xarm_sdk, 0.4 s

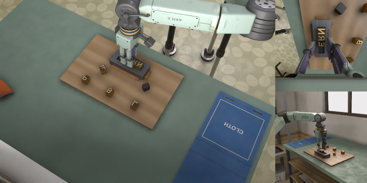R 577 -272 74, 0 0 -100, 94 -34 0, 36. Camera 1175 -147 926, -48 -8 -88, -18 98 1
arm.set_servo_cartesian([576.6, -272.4, 73.8, 180.0, 0.0, 69.8])
arm.set_gripper_position(252)

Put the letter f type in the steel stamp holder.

arm.set_servo_cartesian([576.6, -272.8, 81.7, 180.0, 0.0, 69.9])
